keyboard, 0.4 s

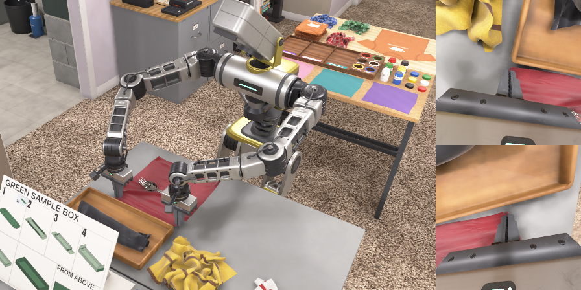R -304 1117 1195, 0 100 0, -85 0 52, 2. L -76 1109 1061, 0 100 0, -86 0 52, 3. Base. Camera 1952, 3 59 80, 100 -5 0

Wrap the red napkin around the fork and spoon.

R> d2 r29 w7 k2 j1 z3 L> d2 r19 w6 k2 j1 z3
